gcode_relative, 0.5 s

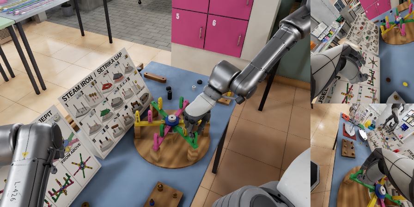R 453 79 151, 0 3 -100, -5 100 3, 4, tips 16 36 133, 17 64 135, 7 48 67, -11 46 60. L 484 533 244, 0 0 -100, -92 40 0, 32, tips 15 -27 134, 25 -75 135, 7 -75 135, -11 -44 71. Base. Camera -8 464 804, 68 -34 -66, -46 -89 -2

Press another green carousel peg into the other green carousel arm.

T1 G91 G1 X2.3 Y-4.7 Z36.1 A0.0 B0.0 C0.0 S10.5
T1 M100 (thumb) -0.5 -1.7 0.5
T1 M100 (index) -0.2 2.0 1.0
T1 M100 (middle) 0.2 -0.4 7.1
T1 M100 (ring) 0.1 -2.7 8.6
T2 G91 G1 X0.0 Y0.0 Z0.0 A0.0 B0.0 C0.0 S32.1
